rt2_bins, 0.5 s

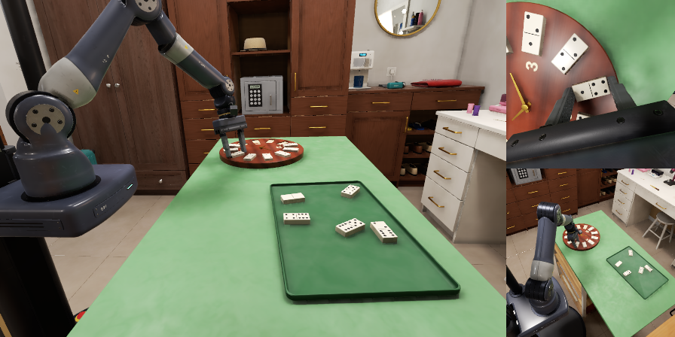R 440 345 37, 19 -19 -96, -73 -68 -1, 55. Base. Camera 583 -564 316, -9 93 -35, 100 8 -4

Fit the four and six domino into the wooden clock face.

0 128 128 132 128 128 128 111 128 128 128
